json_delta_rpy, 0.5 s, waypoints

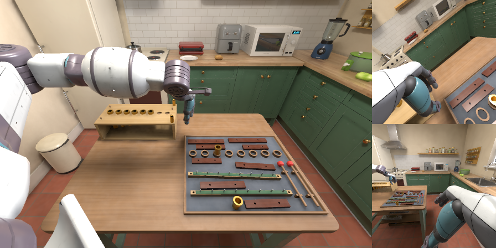R 401 -551 1152, -8 55 -83, 92 36 15, 119, tips 21 -13 152, 30 130 154, 6 130 155. L 643 412 977, 0 1 -100, -85 -53 0, 36, tips 22 -30 153, 34 -87 155, 9 -87 155. Base. Head 40 38. Camera 212 56 1370, 60 51 -61, 65 -76 0

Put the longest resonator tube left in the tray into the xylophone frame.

{"right": {"position": {"x": 0.0, "y": -0.2, "z": 0.3}, "rotation": {"roll": 0.1, "pitch": -0.1, "yaw": 0.0}, "thumb": {"thumb_x": -0.1, "thumb_y": 0.1, "thumb_z": 0.0}, "index": {"index_x": 0.1, "index_y": 0.0, "index_z": 0.0}, "middle": {"middle_x": -0.1, "middle_y": 0.0, "middle_z": 0.0}}, "left": {"position": {"x": 26.6, "y": -145.8, "z": -56.2}, "rotation": {"roll": -0.3, "pitch": -0.3, "yaw": 0.0}, "thumb": {"thumb_x": 0.3, "thumb_y": 0.3, "thumb_z": 0.0}, "index": {"index_x": 0.0, "index_y": -0.1, "index_z": 0.0}, "middle": {"middle_x": 0.0, "middle_y": -0.1, "middle_z": 0.0}}, "base": {"forward": 0.0, "left": -0.1, "turn_left": 0.0}}
